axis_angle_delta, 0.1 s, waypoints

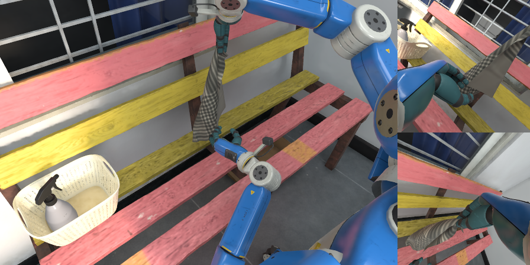R 644 -136 462, 0 0 -100, 69 -72 0, 0, tips 16 42 126, 22 53 126, 4 49 126. L 553 -100 217, 72 -67 -20, -68 -73 0, 27, tips 15 -26 124, 21 -68 126, 5 -67 125. Base. Camera 113 395 866, 53 -46 -71, -64 -77 2

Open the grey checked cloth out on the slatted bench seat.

right position: 0.0 0.1 0.0; thumb: 0.0 1.2 -0.4; index: -0.1 -0.8 -0.3; middle: 0.0 -0.4 -0.2
left position: 0.0 -0.1 0.0; rotation: 0.95 0.32 0.00 0.9; gripper: 2.7; thumb: 0.0 0.0 0.0; index: 0.0 0.0 0.0; middle: 0.0 0.0 0.0
base: 0.0 0.0 0.0
